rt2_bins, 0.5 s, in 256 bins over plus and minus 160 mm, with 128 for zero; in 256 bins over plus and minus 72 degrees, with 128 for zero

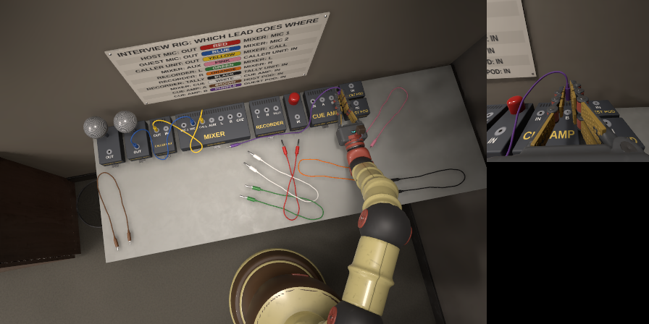R 854 -72 123, 95 30 -8, 30 -95 -1, 11. Base. Camera 327 219 1294, 21 3 -98, 11 -99 -1

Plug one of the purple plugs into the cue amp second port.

0 136 130 107 128 127 128 255 128 128 128
